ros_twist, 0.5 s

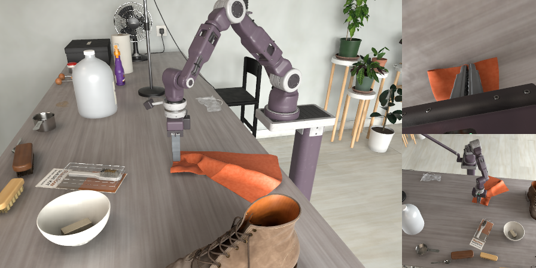R 525 123 16, 1 0 -100, -15 -99 0, 3. Camera 631 966 510, -19 -88 -44, -98 22 0

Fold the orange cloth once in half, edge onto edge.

twist: {linear: {x: -0.204, y: 0.077, z: 0.000}, angular: {x: -0.01, y: 0.01, z: 0.14}}
gripper: {position: 0.006}
